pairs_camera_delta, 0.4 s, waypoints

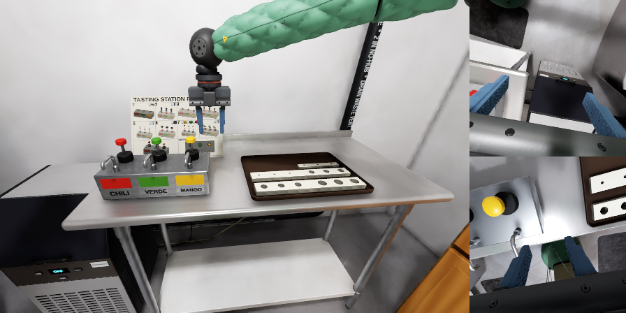R -70 -82 552, -1 89 46, 100 -3 8, 50. L -552 -4 311, 0 89 46, -99 4 -9, 110. Base. Head -6 27. Camera 1343, 0 -89 -46

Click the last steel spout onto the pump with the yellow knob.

R: position x=+40 y=-12 z=+1 rotation rx=-0.4 ry=-0.1 rz=-0.6 | L: position x=-1 y=+0 z=+0 rotation rx=+0.1 ry=+0.0 rz=+0.0 | base forward=+0 left=+1 turn_left=+0.1 | head pan=+0.2 tilt=+0.0
